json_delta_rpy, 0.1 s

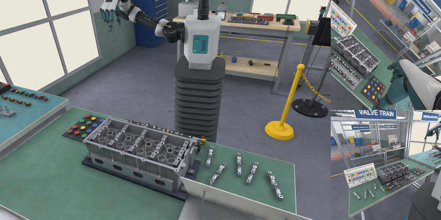R 296 -418 567, 0 0 -100, 100 0 0, 72, tips 15 -12 123, 15 106 124, 6 43 75, -10 40 66, -21 39 60. Base. Camera 1373 101 853, -80 -20 -57, -23 97 -3

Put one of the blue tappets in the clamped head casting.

{"arm": {"position": {"x": -0.4, "y": -0.1, "z": -0.4}}, "base": {"forward": 1.7, "left": -16.0, "turn_left": -0.6}}
